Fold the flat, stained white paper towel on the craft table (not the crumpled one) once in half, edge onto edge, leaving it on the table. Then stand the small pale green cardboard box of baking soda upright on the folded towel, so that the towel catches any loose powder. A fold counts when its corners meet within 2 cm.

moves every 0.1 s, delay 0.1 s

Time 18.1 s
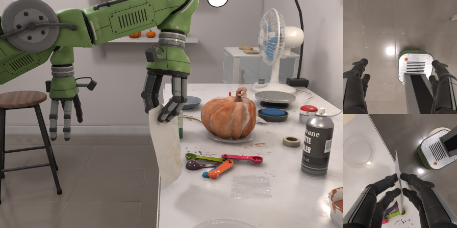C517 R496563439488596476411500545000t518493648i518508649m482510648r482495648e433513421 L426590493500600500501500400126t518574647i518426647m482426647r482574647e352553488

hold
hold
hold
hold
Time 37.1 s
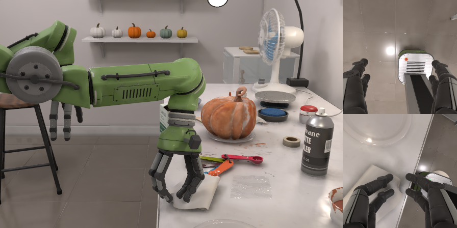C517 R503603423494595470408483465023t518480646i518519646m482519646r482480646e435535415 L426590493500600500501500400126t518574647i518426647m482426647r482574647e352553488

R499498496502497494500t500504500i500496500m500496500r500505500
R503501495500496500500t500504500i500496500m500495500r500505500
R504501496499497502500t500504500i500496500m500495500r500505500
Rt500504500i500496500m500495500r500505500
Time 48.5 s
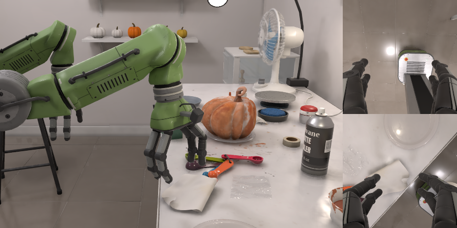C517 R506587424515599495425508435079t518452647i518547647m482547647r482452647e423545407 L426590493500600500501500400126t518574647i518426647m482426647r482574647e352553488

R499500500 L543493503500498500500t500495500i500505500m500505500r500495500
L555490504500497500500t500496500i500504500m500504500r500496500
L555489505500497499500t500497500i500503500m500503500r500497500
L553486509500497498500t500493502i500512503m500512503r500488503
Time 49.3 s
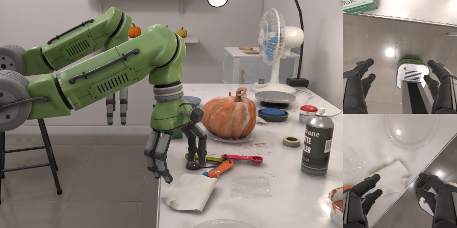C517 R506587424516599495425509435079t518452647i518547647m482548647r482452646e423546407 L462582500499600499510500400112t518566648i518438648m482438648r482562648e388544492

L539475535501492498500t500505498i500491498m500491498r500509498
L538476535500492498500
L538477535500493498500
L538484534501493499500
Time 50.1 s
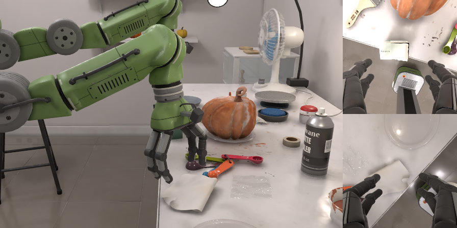C517 R506587424515599495425509435079t518452647i518547647m482548647r482452646e423546407 L497571529498600499530500405115t518566647i518434647m482434647r482565647e423527507

hold
L498500500
hold
hold
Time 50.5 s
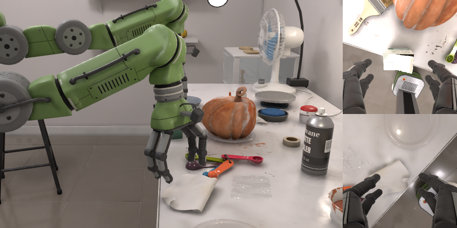C517 R506587424515599495425508435079t518452647i518547647m482548647r482452646e423546407 L501573533499600500532500405116t518566647i518434646m482434646r482565647e428527510

R488497483502505498500 L498513501
R478494467503510497500 L498525503
R471492458503512497500 L496529503
R471491458503512497500 L496524501
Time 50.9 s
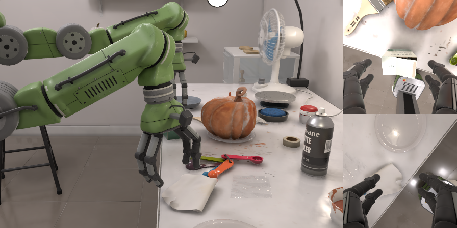C517 R502586418518598496421512440079t518452647i518547647m482548647r482452646e419550403 L501578534499600500532500405116t518566647i518434646m482434646r482565647e428530510

R471492459504512497500 L496523500
R472493459504512497500 L498522500
R472493459503512497500 L498520500
R471493459503512497500 L498518499
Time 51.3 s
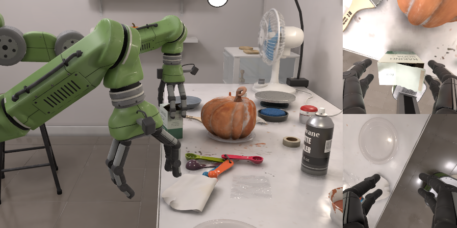C517 R490582399523597499412520457079t518452647i518547647m482548647r482452646e407556395 L501589534499600500532500405116t518566647i518434646m482434646r482565647e427535510

R471492460503512497500 L498511499
R473492462503511498500 L498503499
R483495475502508499500
hold
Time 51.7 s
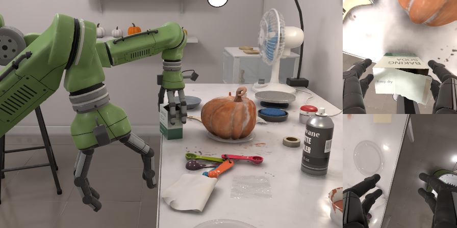C517 R480578384528596499408526472079t518452647i518547647m482548647r482452646e396559389 L501593534500600500532500405116t518566647i518434646m482434646r482565647e427537510

R498501499
hold
hold
R498500499
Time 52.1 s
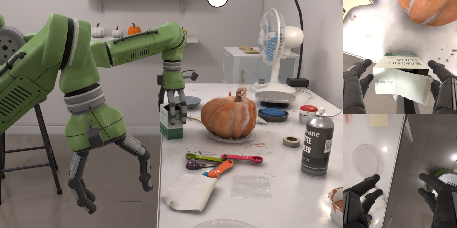C517 R479579383527596499407526474079t518452647i518547647m482548647r482452646e395559388 L501593534500600500532500405116t518566647i518434646m482434646r482565647e426537510

L497499499
L496499498
L496499498
hold
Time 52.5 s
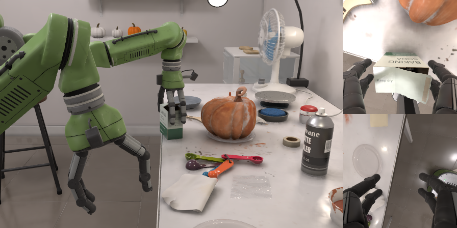C517 R479579383527596499407526474079t518452647i518547647m482548647r482452646e395559388 L500593534500600500532500405116t518566647i518434646m482434646r482565647e426538510

hold
Lt500499500i500501500m500501500r500501499
Lt500494499i500507500m500507500r500495499
Lt500488499i500512500m500512500r500490499
Lt500489500i500513500m500513500r500488500
Lt500492500i500513500m500513500r500488500
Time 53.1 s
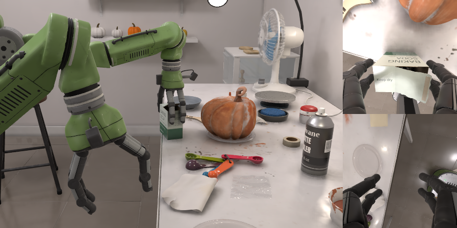C517 R479579383527596499407526474079t518452647i518547647m482548647r482452646e395559388 L500593534500600500532500405104t518560646i518440646m482440646r482561646e426538510

Lt500495500i500513500m500513500r500487500
Lt500496500i500513500m500513500r500487500
Lt500499500i500501500m500501500r500499500
Lt500500501i500508500m500509500r500490500
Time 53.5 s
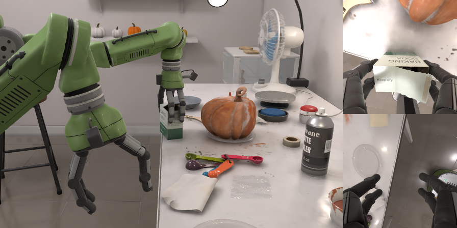C517 R479579383527596499407526474079t518452647i518547647m482548647r482452646e395559388 L500593534500600500532500405085t518552646i518451646m482451646r482551646e426538510

Lt500494502i500516500m500517500r500481500
Lt500489501i500523498m500523498r500475499
Li500521498m500521498
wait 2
L498487499
L498474498
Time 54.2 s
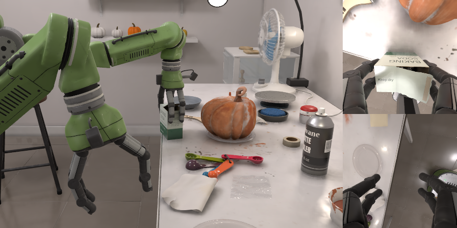C517 R479579383527596499407526474079t518452647i518547647m482548647r482452646e395559388 L500593534500600500532500405081t518551647i518454647m482454647r482551646e426538510

L499468494500501499500e507486499
L498471489500502500500e507488497
L499478479500505500500
L501485468500507500500
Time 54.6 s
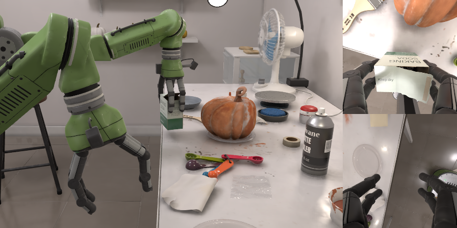C517 R479579383527596499407526474079t518452647i518547647m482548647r482452646e395559388 L500584533501600500531500405081t518551647i518454647m482454647r482551646e426534509

L501494457500509501500
L502497452500510501500
L502498449500511500500
L502499448499511500500
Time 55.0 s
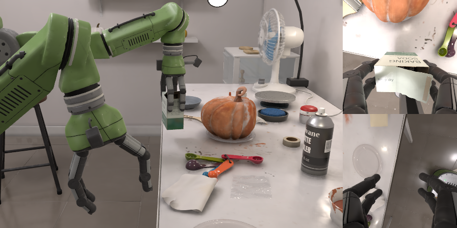C517 R479579383527596499407526474079t518452647i518547647m482548647r482452646e395559388 L502579516500600501519500402081t518551647i518454647m482454647r482551646e426532501

L502500447499511500500e507500477
L502500448500511500500e508500477
L502499448500512500500e509499476
L502499448499512500500e510496477
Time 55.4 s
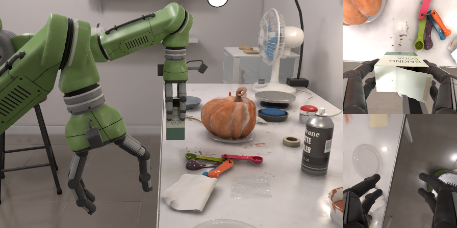C517 R479579383527596499407526474079t518452647i518547647m482548647r482452646e395559388 L504579495500600501503501400081t518551647i518454647m482454647r482551646e427533492

Re506499500 L502499448499511500500e511496476
L502499449500511500500
L502499448500511500500
L502500448499511500500
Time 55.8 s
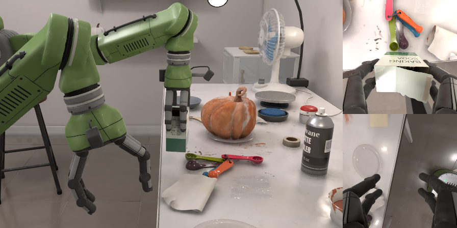C517 R479579383527596499407526474079t518452647i518547647m482548647r482452646e395559388 L506578474500600501487501401081t518551647i518454647m482454647r482551646e429532482

L502499449499511500500
L502499449499511499500
L501500450499511499500
L500502453499510499500
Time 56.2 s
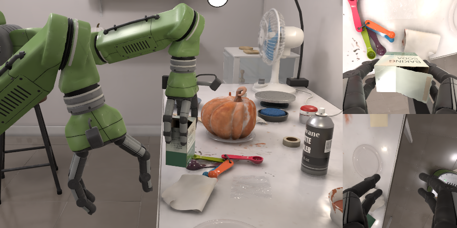C517 R479579382527596499407526474079t518452647i518547647m482548647r482452646e395559388 L508579452499600500471500404081t518551647i518454647m482454647r482551646e432527471

L500505461500509499500
L500508470500507499500
L498506484
hold
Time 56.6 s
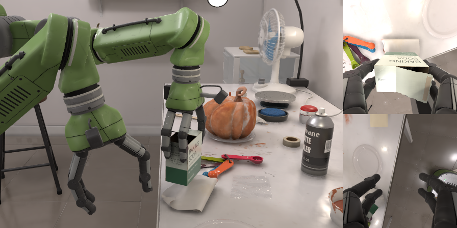C517 R479579382527596499407526474079t518452647i518547647m482548647r482452646e395559388 L509580436500600501460501408081t518551647i518454647m482454647r482551646e435523462

L497499502
hold
L497499502499501500500
hold
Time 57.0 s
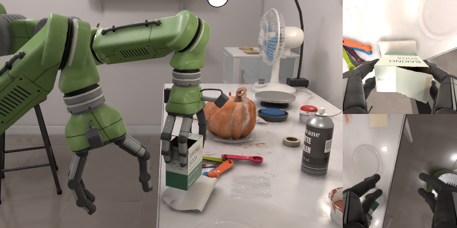C517 R479579382527596499407526474079t518452647i518547647m482548647r482452646e395559388 L509582433500600500458500409081t518551647i518454647m482454647r482551646e435523461

L497499501500500500500
hold
hold
hold
